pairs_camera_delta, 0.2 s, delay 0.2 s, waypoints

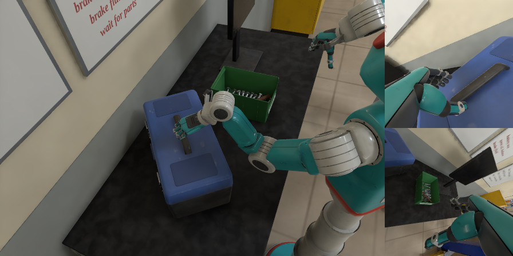R 323 -179 724, 9 64 77, -34 -70 63, 63, tips 10 -8 81, 14 69 82, 3 70 83, -8 70 80, -19 69 68. L -17 2 853, -10 36 93, 96 -20 18, 44, tips 10 -4 82, 14 -58 83, 3 -58 83, -8 -57 81, -18 -58 72. Camera 1902, -9 -64 -77

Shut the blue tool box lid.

R: position x=+0 y=+0 z=+0 rotation rx=+0.0 ry=-0.1 rz=+0.0 | L: position x=+33 y=-11 z=-43 rotation rx=+0.0 ry=+0.1 rz=+0.0 grip=+11 thumb thumb_x=+0 thumb_y=+5 thumb_z=+0 index index_x=-1 index_y=-5 index_z=+0 middle middle_x=+0 middle_y=-5 middle_z=+0 ring ring_x=+0 ring_y=-6 ring_z=+0 little little_x=+0 little_y=-6 little_z=-2
